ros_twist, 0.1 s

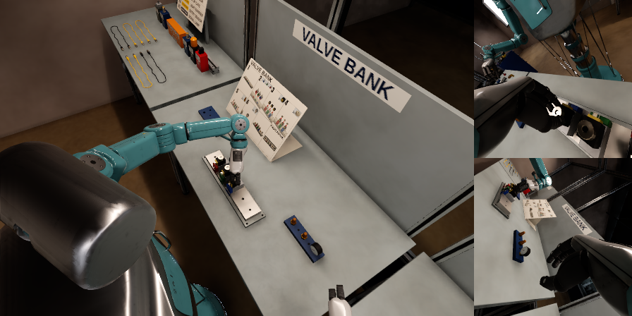R 481 -260 172, 50 18 -85, 45 78 44, 30, tips 15 24 125, 24 69 125, 6 69 125. L 459 271 107, 0 0 -100, 48 88 0, 18, tips 16 -30 124, 24 -63 125, 6 -63 125. Base. Camera 182 -229 977, 30 53 -79, 87 -49 0

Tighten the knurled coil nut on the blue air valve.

right_twist: {linear: {x: 0.000, y: 0.000, z: 0.000}, angular: {x: 0.00, y: 0.00, z: 0.00}}
right_gripper: {position: 0.030}
right_thumb: {thumb_x: 0.000, thumb_y: 0.000, thumb_z: 0.000}
right_index: {index_x: 0.000, index_y: 0.000, index_z: 0.000}
right_middle: {middle_x: 0.000, middle_y: 0.000, middle_z: 0.000}
left_twist: {linear: {x: -0.001, y: 0.009, z: -0.006}, angular: {x: 0.04, y: -0.08, z: 1.71}}
left_gripper: {position: 0.020}
left_thumb: {thumb_x: 0.000, thumb_y: 0.000, thumb_z: 0.000}
left_index: {index_x: 0.003, index_y: -0.011, index_z: 0.001}
left_middle: {middle_x: 0.000, middle_y: -0.010, middle_z: 0.001}
cmd_vel: {linear: {x: 0.000, y: 0.000}, angular: {z: 0.00}}
